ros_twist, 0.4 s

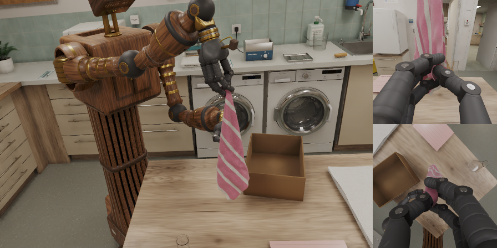R 764 -41 485, 33 0 -94, 6 -100 2, 0, tips 0 -5 144, 23 -6 144, 0 9 150, -23 -7 144. L 707 20 251, 68 -72 10, -72 -69 -4, 0, tips 0 6 145, 23 5 143, 0 -10 150, -23 4 143. Camera 1355 -665 827, -69 55 -47, 65 75 -9

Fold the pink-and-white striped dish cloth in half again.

right_twist: {linear: {x: -0.018, y: -0.040, z: -0.018}, angular: {x: -0.30, y: -0.32, z: 0.66}}
right_gripper: {position: 0.000}
right_thumb: {thumb_x: 0.000, thumb_y: 0.000, thumb_z: 0.000}
right_index: {index_x: 0.000, index_y: 0.000, index_z: 0.000}
right_middle: {middle_x: 0.000, middle_y: 0.000, middle_z: 0.000}
right_ring: {ring_x: 0.000, ring_y: 0.000, ring_z: 0.000}
left_twist: {linear: {x: -0.027, y: -0.001, z: 0.016}, angular: {x: 0.28, y: -0.24, z: -0.08}}
left_gripper: {position: 0.000}
left_thumb: {thumb_x: 0.000, thumb_y: 0.000, thumb_z: 0.000}
left_index: {index_x: 0.000, index_y: 0.000, index_z: 0.000}
left_middle: {middle_x: 0.000, middle_y: 0.000, middle_z: 0.000}
left_ring: {ring_x: 0.000, ring_y: 0.000, ring_z: 0.000}
